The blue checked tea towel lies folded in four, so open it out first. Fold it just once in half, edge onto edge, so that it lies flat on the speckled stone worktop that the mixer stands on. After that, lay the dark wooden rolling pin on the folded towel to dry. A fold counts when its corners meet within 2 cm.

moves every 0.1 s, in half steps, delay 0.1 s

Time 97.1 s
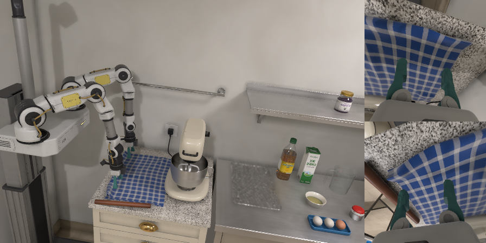C526 R439745549509600499513500599070e408619550 L443745621509600499512500599070e427615622

R520524477496500469500 L495522418496500469500
R503528486499500478500e533524448 L488528443496500480500
R489528494e523526464 L480530466
R477524498e514522477 L472526484
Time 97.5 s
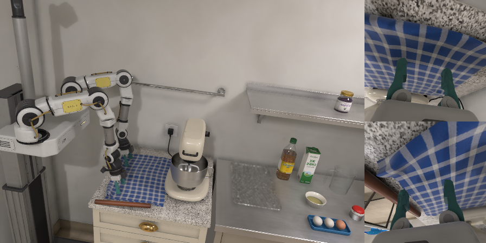C526 R442750545525597497513500599070e414623542 L442750607525597497512500599070e429621619

R470518502e509516486 L467516493
R463508502e506506487 L462508500
R459502503e506504489 L461502501
R457500502e502498494 L463500502
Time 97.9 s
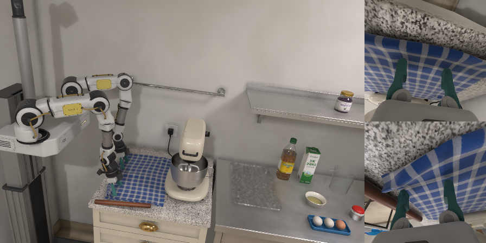C526 R437753546526597497513500599070e416626538 L436753606525597497513500599070e430626621

R457498502e501500496 L465498503
R458500505e501502498 L467498503
R458498505e500500500 L465498503
R456500504e499504502 L468498502
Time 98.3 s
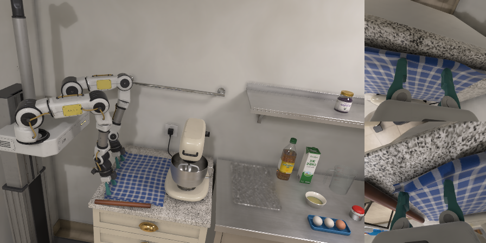C526 R429753547526597497513500599070e417626537 L429753607525597497513500599070e429627623

R459498503e500504500 L466498501
R459500503e503506499 L467498503
R459496503e499502502 L467496503
R465486503e497494503 L472486503
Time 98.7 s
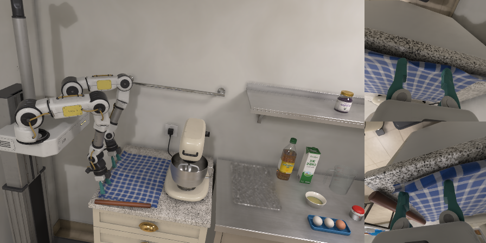C526 R421753548526597497513500599070e417626537 L423753608525597497513500599070e429628625

R472472501e496476501 L477472505
R485452499499500502500e492454497 L487450508501500503500
R495442496500498506494 L497436514502500507500
R510434484501496515500 L517424525502500518500
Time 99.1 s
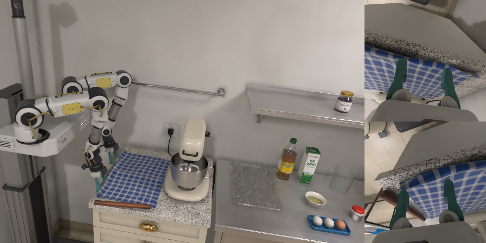C526 R417747549525597497513500599070e416622537 L420747609524597497513500599070e427624627

R522434472501496522489 L534418535504500525500
R539444461501496522500 L553424542503500528500
R547458457502496520500 L563436545504500527500
R548474459502496518500 L564452541503500522500
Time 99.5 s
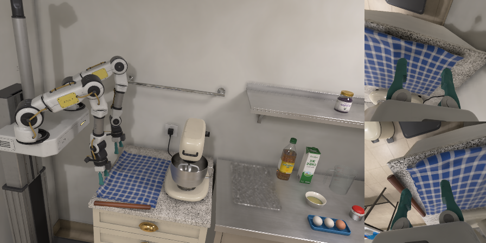C526 R422735543513599498510501600059e412608535 L427732617509600499513500599070e422604622

R539486467502496513500 L552468533503500516500
R524494481 L531484519
R508496490499500502497
hold
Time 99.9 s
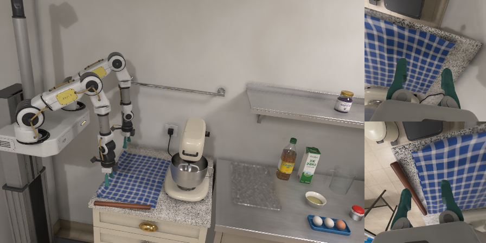C526 R429733538505600500508500600059e409605537 L436727622500600500513500599070e420598617

hold
hold
hold
hold
hold
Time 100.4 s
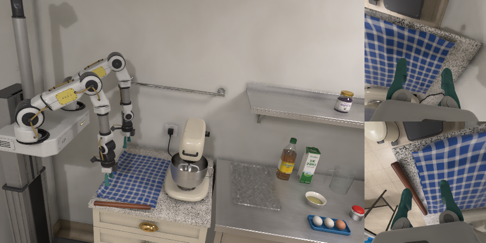C526 R429733538505600499508500600056e409605538 L436727622500600500513500599070e420598616

R508504490501498496500 L508498482499500496497
R520508479500498494496 L521498463499502491488
R533514467501496492500 L539500443498504487500
R544518458499496489492 L549500430499504485481
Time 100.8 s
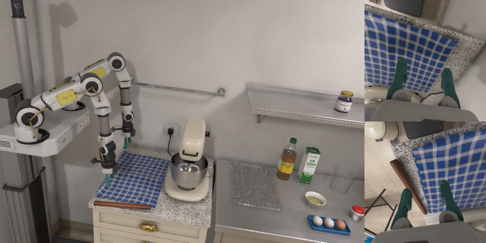C526 R431734536507600499507500600056e411605535 L438727620502600500513500599068e421598615

R549520456499496489500 L555500422497504484500
R550520454499496489488 L555500422498504482492
R549518456500496487500 L552500423496504482500
R547518457500494487500 L551500425496504482495
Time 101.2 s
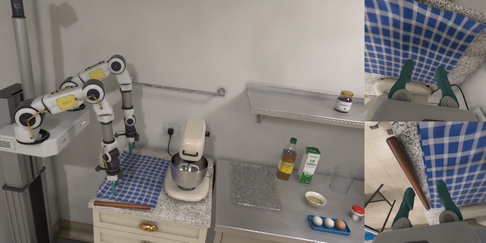C526 R440738528513599499505500600044e416610526 L448727606512599498516500599041e423600607

R538514462499496489500 L544500435497502484500
R529510472501498492500 L532500450498502487500
R516506484 L516498472
L504498489
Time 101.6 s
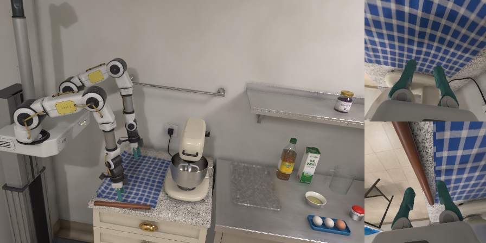C526 R448741521520598499502500600044e419614517 L457728593522597496517500598036e425602599

hold
hold
hold
hold
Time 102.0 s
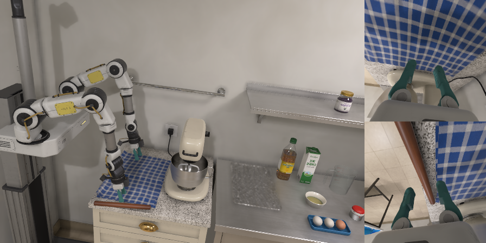C526 R449742520520598500502500600044e419615516 L458728591524597496518500598036e425602598

hold
L499500502
R496498499
hold
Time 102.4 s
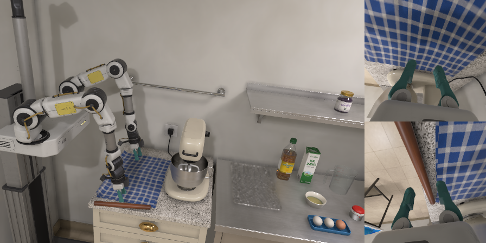C526 R449742520520598500502500600044e419615516 L458728592524597496518500598036e425602598

R498498499
hold
hold
R498508499
R498516499
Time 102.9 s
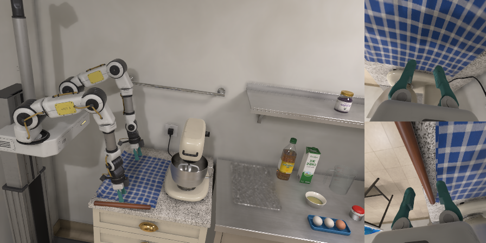C526 R449742520520598500502500600044e419615516 L458728592524597496518500598036e425602599

R499528497500498500500 L498498499
R503534499
R501540498
R501538498
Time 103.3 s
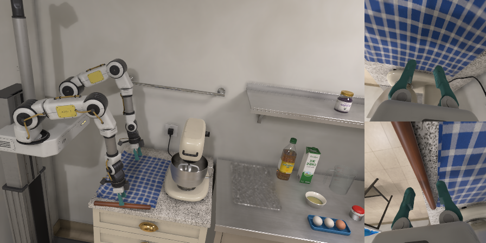C526 R450748520520598500501500600044e420620516 L458728592524597496518500598036e425602599

R499532497
R499524497
R498512499
hold
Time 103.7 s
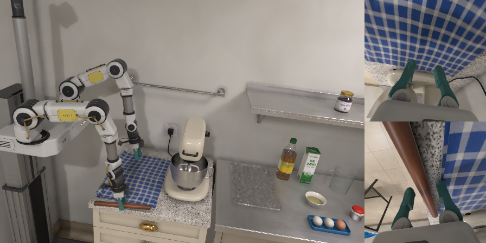C526 R450754519520598500501500600044e421626515 L458728592524597496518500598036e425602599

hold
R498498499501500498460
R498498499501500498460
R498498499500500500460
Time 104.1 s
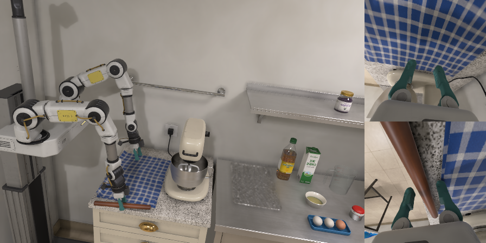C526 R450754520521598500501500600044e421627514 L458728592524597496518500598036e425602599

hold
R498498499500500500472
hold
hold
hold
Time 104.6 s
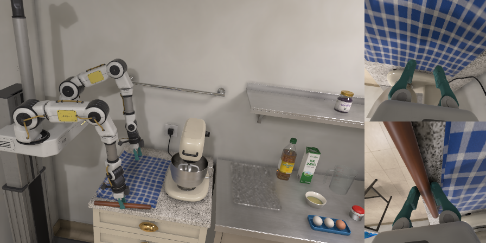C526 R450754520521598500501500600022e421627514 L458728592524597496518500598036e425602599

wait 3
R498482499 L499498497501500498500
R498464499 L501498496
R500442500 L505498491499500496500
R496430499 L510498484498500493497
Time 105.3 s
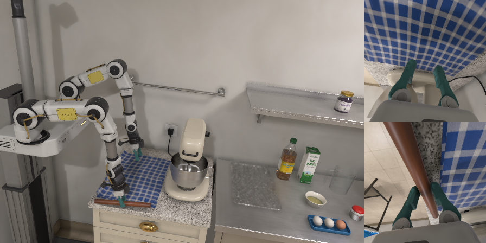C526 R450750519521598500501500600022e421624514 L459728591524597496518500598036e425602598

R486418491 L517500468499500491500
R471412479500504500500 L525502452498502489496
R457416466 L531504435498502489500
R445422456499506502500 L536508421498502489500
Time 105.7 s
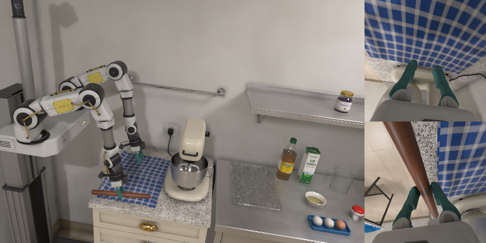C526 R447734517521598500502500600022e417610514 L463729585530595494518500598032e425604595

R444436455 L540510410498502489500
R450450462499504502500 L537512405498502489500
R466470476500504500500 L535514404498502489497
R485486488 L532518407498500489500
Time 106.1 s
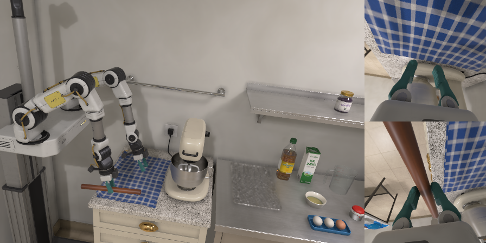C526 R437722510521598499505500600022e409596507 L471731567537593493520500598029e425609582

R494496498 L529520410499500491500
L525524409499502491500
L521526410499502491500
R497498501 L517528415499502491500
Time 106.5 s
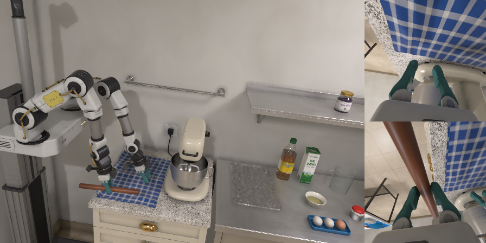C526 R436722509521598499506500600022e408595505 L477736549542590492520500598029e421618567

L512526428498502493500
L509520444498502495500
L504510470
L499502489499500497500
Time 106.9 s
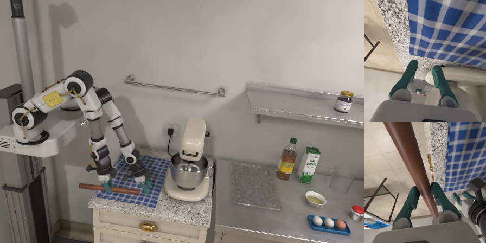C526 R436722509521598499506500600022e408595505 L479741536545589490521500598029e415628555

hold
hold
hold
hold
L499498504
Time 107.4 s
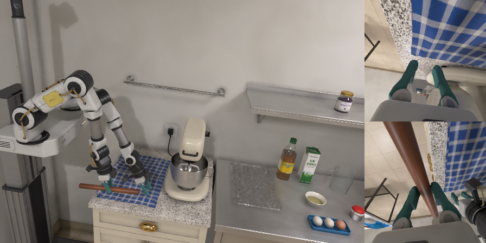C526 R436722509521598499506500600022e408595505 L479741535546588490521500598029e414630554

R499498504
L498498506
hold
hold
hold
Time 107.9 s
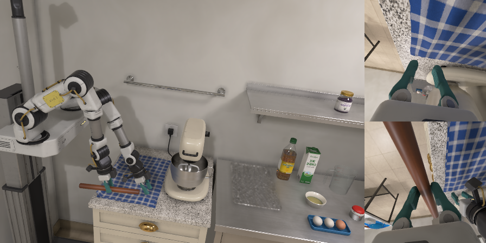C526 R436722509521598499506500600022e408595505 L479741536546588490521500598029e415629555

L508512496
L517528493500500500503
L520546492
L517554493
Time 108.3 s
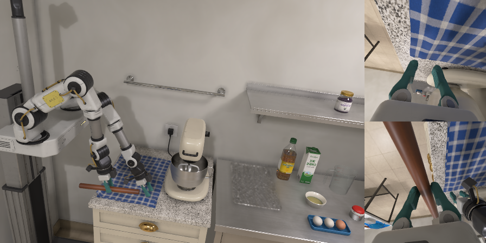C526 R436722509521598499506500600022e408595505 L482745535546588490522500598029e415633554

L510548497
L502532501
L497516501
L497510501
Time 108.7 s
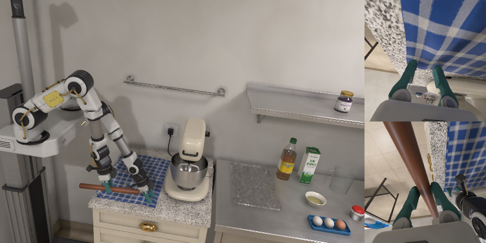C526 R436722509521598499506500600022e408595505 L484753534545589490521500598032e414645554

L497504501
L497502501
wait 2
L497500501500500500490
L499500502500500500490
L497500501500500500490
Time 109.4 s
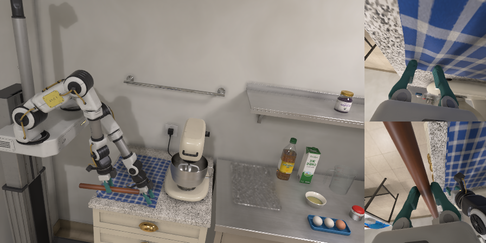C526 R436722509521598499506500600022e408595505 L484754534546588490521500598032e414647555

hold
hold
L499500504
hold
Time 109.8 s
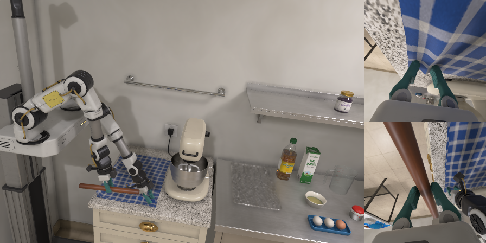C526 R436722509521598499506500600022e408595505 L484755534546588490521500598022e414647555

hold
L498500506500500500490
L499500508500500500490
L501500511500500500496
L500498513
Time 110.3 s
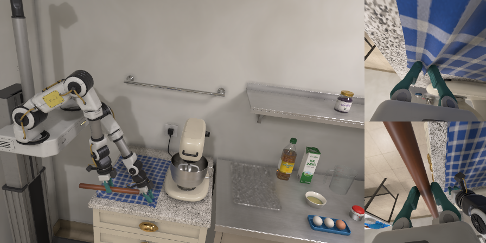C526 R436722509521598499506500600022e408595505 L484755534546588490521500598008e414647555

L500498513500500500495
L501498511
L501498511
L500498513
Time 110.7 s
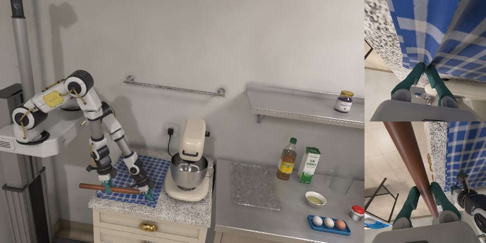C526 R436722509521598499506500600022e408595505 L484755536545588490521500598002e416646556

L501498511
hold
hold
hold
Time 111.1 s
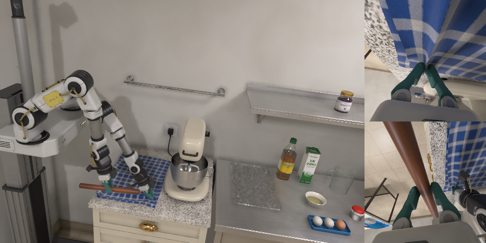C526 R436722509521598499506500600022e408595505 L485755538545589490521500598002e417645557

hold
hold
hold
hold
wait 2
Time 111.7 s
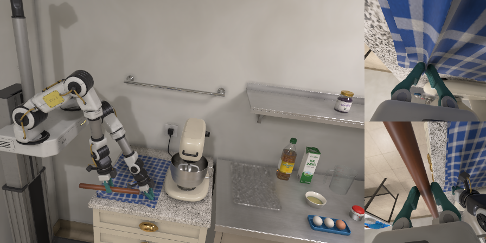C526 R436722509521598499506500600022e408595505 L485755538545589490521500598002e417645557

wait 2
L499494502
L502492501
L510494501
L516496501
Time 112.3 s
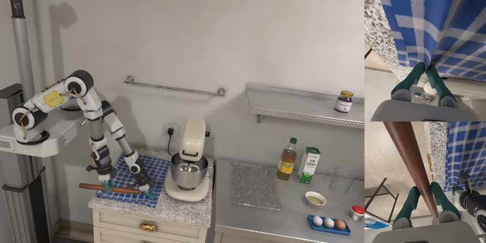C526 R436722509521598499506500600022e408595505 L485754538545589490521500598002e417645557

L517498500
L516498497
L510498497
hold
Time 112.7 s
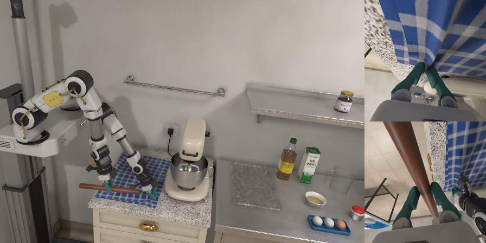C526 R436722509521598499506500600022e408595505 L489754537545589490521500598002e417648558

hold
hold
hold
hold
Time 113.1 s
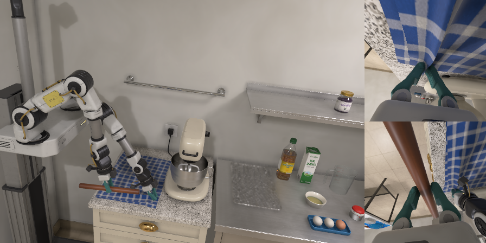C526 R436722509521598499506500600022e408595505 L489754537546588490521500598002e416648558

hold
hold
hold
hold
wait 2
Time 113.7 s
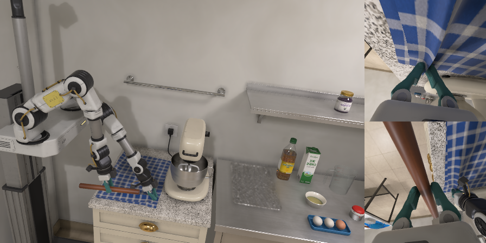C526 R436722509521598499506500600022e408595505 L489754537546588490521500598002e416648558

hold
hold
hold
hold
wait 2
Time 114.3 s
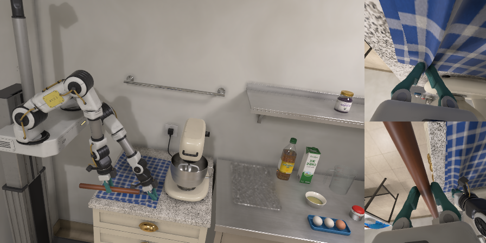C526 R436722509521598499506500600022e408595505 L489754537545589490521500598002e416648558

hold
hold
hold
hold
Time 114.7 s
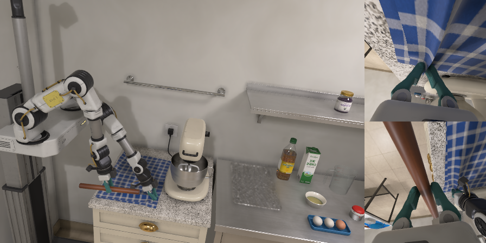C526 R436722509521598499506500600022e408595505 L489754537545589490521500598002e416648558

hold
hold
hold
hold
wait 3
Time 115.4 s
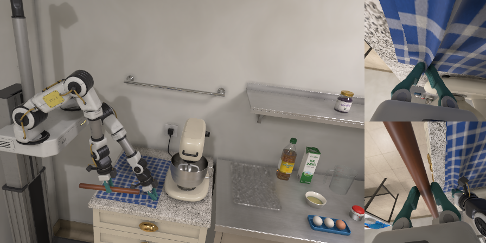C526 R436722509521598499506500600022e408595505 L489754537545589490521500598002e416648558

hold
hold
hold
hold
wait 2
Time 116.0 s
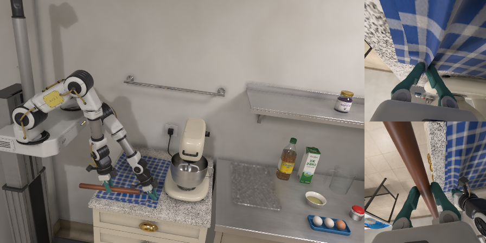C526 R436722509521598499506500600022e408595505 L489754537545589490521500598002e416648558

hold
hold
hold
hold
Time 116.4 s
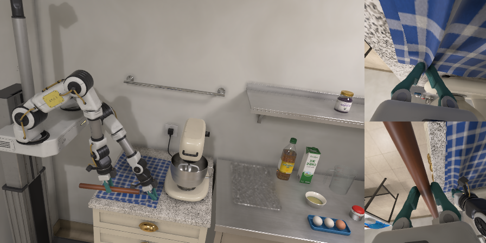C526 R436722509521598499506500600022e408595505 L489754537546588490521500598002e416648558

hold
hold
hold
hold
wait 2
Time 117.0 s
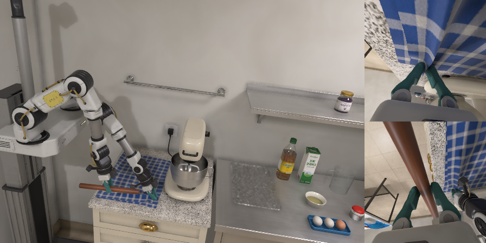C526 R436722509521598499506500600022e408595505 L489754537545589490521500598002e416648558

hold
hold
hold
hold
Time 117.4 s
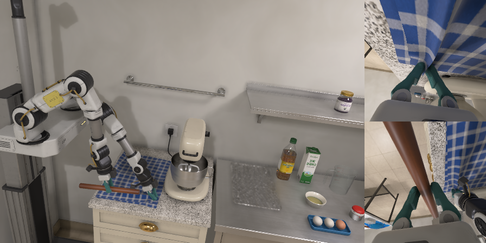C526 R436722509521598499506500600022e408595505 L489754537545588490521500598002e416648558

hold
hold
hold
hold
hold
